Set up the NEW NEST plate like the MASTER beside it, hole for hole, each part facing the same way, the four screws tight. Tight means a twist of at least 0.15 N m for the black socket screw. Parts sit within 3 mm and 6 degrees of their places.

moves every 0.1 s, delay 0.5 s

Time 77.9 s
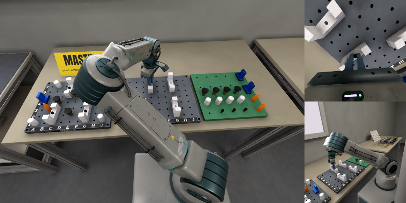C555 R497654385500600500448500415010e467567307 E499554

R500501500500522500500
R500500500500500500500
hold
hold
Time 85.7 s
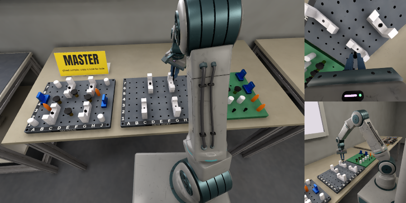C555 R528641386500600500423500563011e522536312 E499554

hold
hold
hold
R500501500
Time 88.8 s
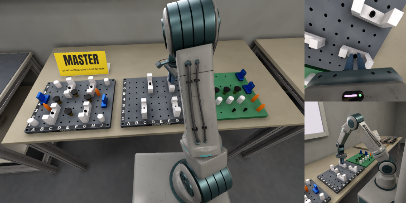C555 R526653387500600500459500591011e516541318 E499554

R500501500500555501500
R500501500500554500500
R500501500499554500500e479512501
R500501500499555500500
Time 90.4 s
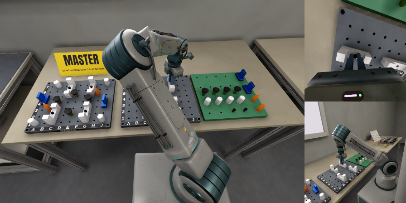C555 R526653387500600500533500406011e483559319 E499554

R500501500499555500500e488520503
R500501500500555500500
R500501500500553500500e490518502
R500501500500546500500
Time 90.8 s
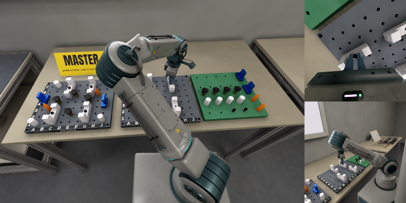C555 R526653387500600500446500416011e475569320 E499554

R500501500500536500500
R500501500500520501500
hold
R500501500500501500500
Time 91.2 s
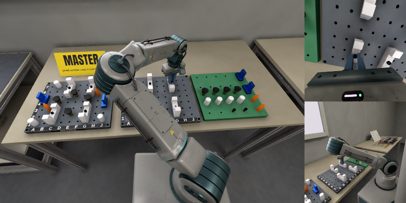C555 R526653387500600500404500471011e472575321 E499554

hold
hold
R500501500500496500514e499503501
R500501500500491500508
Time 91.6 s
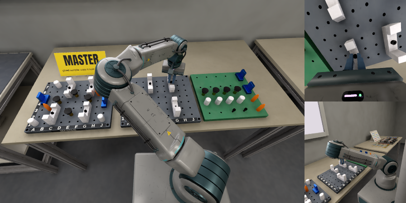C555 R526653387500600500403500523011e470579321 E499554

R500501500500479500500
R501499500500467500500
R501499500500456500500e507486498
R500499500500450500500
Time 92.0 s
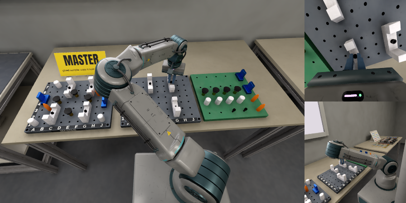C555 R526653387500600500403500524011e470579321 E499554

R500499500500448500500e509484497
R500499500501447500500
R500499500501447500500
R500499500500448500500e511483498
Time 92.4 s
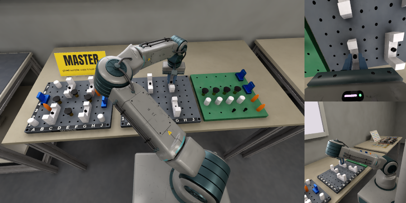C555 R526654387500600500400500495019e471577321 E499554

R501499500500448500500
R500500500500447500500
R500499499501447500500e514483497
R500499500501448500500
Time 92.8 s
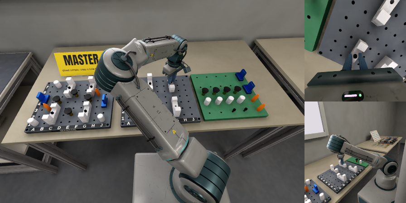C555 R526653387500600500431500428019e475570320 E499554

R500499500500448499500
R501499500500447499500e517485498
R501499500500447500500
R500500500500448500500
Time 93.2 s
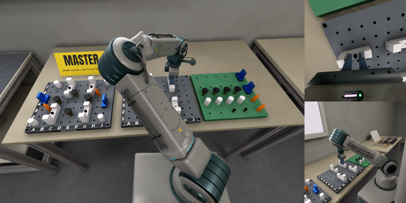C555 R526653387500600500511500401019e482560319 E499554

R500500500501448500500e517486499
R500500500501447500500
R500499500500447500500
R501499500500448500500e519490499
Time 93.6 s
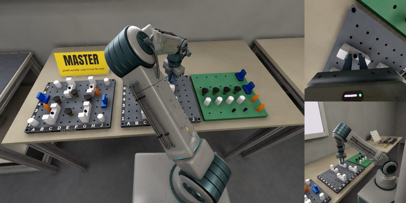C555 R526653387500600500577500437019e490554318 E499554

R500500500500448500500
R499500500501448499500
R500499500501447500500
R501500500500447500500e517493500
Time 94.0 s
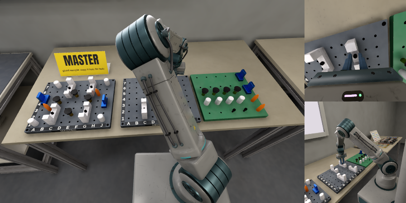C555 R526653387500600500600500499019e496549318 E499554

R501500500500448500500
R499500500500449499500
R500499500501456500500
R500500500501467500481e509497500
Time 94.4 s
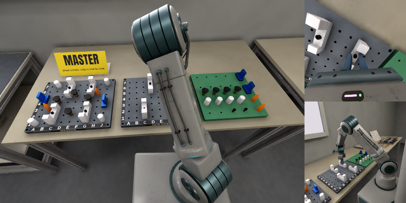C555 R526653387500600500572500569019e504545317 E499554

hold
R500500500500502500500
R500500500500520500500
R500500500500533500500
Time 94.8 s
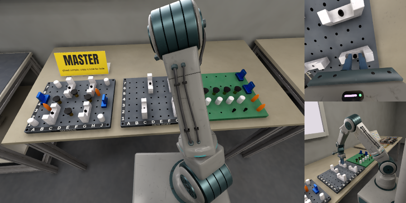C555 R526653387500600500503500600019e512542317 E499554

R500500500500544500500e484505500
R500500500499550501500
R500500500499552501500
R500500500500552500500e480509500
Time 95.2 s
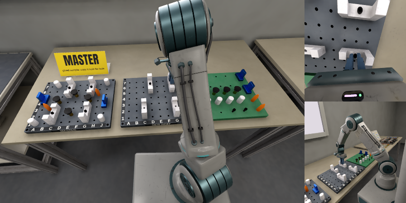C555 R526653387500600500477500597011e514541318 E499554

R500500500500552500500
R500500501500553500500
R500500501499553500500e480511501
R500500501499552500500
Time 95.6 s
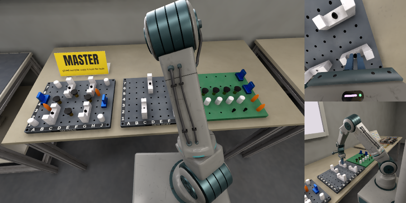C555 R527653387500600500536500593011e508543317 E499554

R500500501500552500500e479513501
R500500501500553500500
R500500501500553500500
R500500501500552500500e481515501
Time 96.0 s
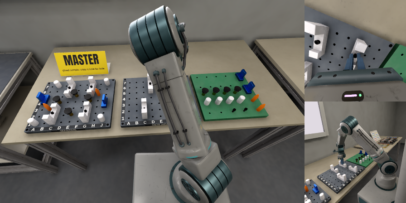C555 R526653387500600500591500542010e500546317 E499554

R500500500500552500500
R500500500500553500500e481517502
R500500500500553500500
R500500500500552500500e483518502
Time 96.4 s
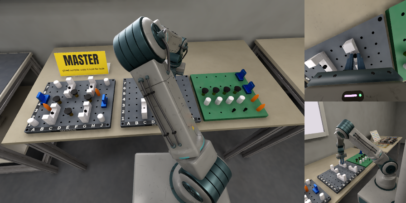C555 R526653387500600499594500466010e492552318 E499554

R501501500500552500500
R501501500500553500500
R501501500499553500500e487519503
R500501500499553500500
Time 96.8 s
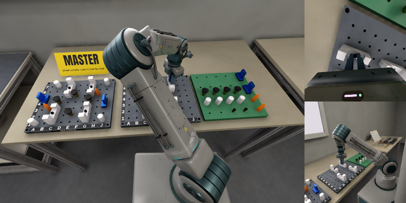C555 R526653387500600500543500410010e484558318 E499554

R500501500500552500500e487520503
R500501500500552500500
R500501499500553500500e490518503
R500501499500552500500
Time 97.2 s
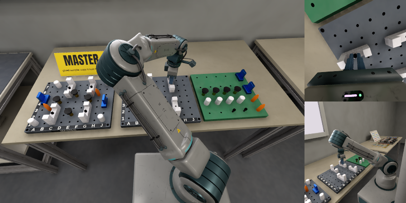C555 R526653387500600500468500405010e478565319 E499554

R500501499499544500500e494515503
R500501499499534501500
R500501499500519500500
R500501499500507500500
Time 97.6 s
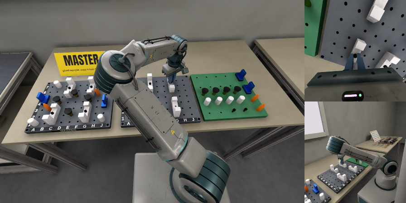C555 R526653387500600500407500463010e472575321 E499554

hold
hold
R500501499499496500514
R500501499499491500509
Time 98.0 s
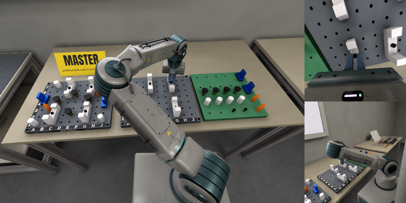C555 R526653387500600500402500518010e470579321 E499554

R500500500500479500500e503495500
R501499500500466500500
R501500500500456500500e507487499
R500500500500450500500
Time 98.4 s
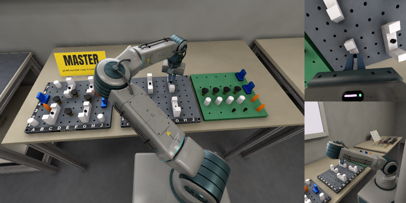C555 R526653387500600500403500524010e469580321 E499554

R500500500501448500500e509484498
R500499500501447500500
R500499500500447500500
R500499500500448500500e512483498
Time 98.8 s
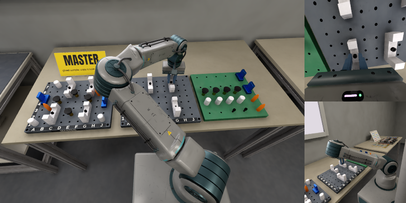C555 R526653387500600500401500486019e471576321 E499554

R500500500500448500500
R500500500500447500500
R500499500500447500500e515483498
R501500500501448500500
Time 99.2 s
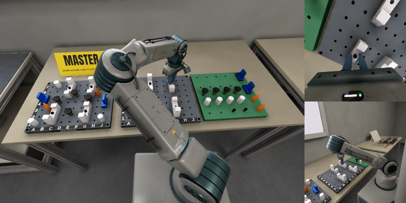C555 R526653387500600500438500421019e476568320 E499554

R500500500501448500500e515485498
R500499500500447500500
R500500500500447499500
R500500500500447500500e517486499
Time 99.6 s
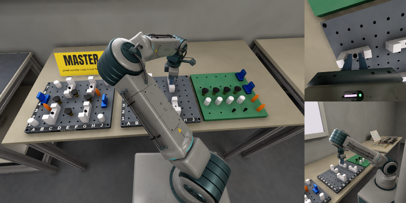C555 R526653387500600500501500400019e481563319 E499554

R500500500500448500500
R500499500501448500500
R500499500501448500500
R501499499500447500500e518490499
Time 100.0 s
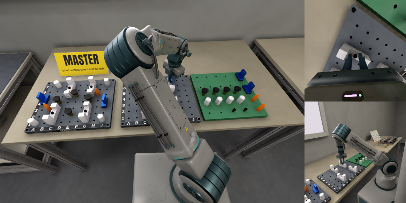C555 R526653387500600500571500429019e487556318 E499554

R500500500500447499500
R500500500501448499500
R500500500500448500500
R501500500500448500500e517493501
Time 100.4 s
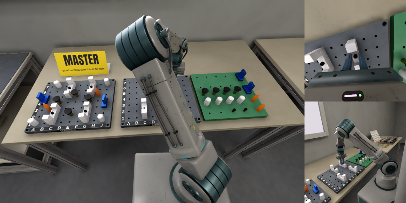C555 R526653387500600500600500499019e495550318 E499554

R500500501500447500500
R500500500501449500500
R500499500501456500500
R500499499500467500481e508497500
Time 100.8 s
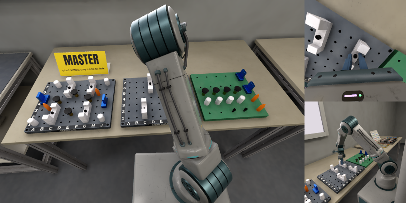C555 R526653387500600500572500569019e503545317 E499554

hold
R500501500500501500500
R500501500500519500500
R500501500500534500500
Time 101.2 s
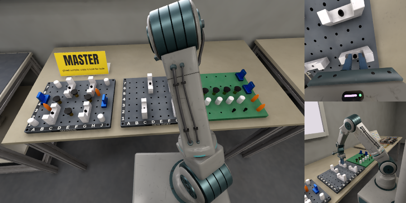C555 R526653387500600500503500600019e511542318 E499554

R500501500500545500500
R500501500500551500500e481507500
R500501500500553500500
R500501500499553500500
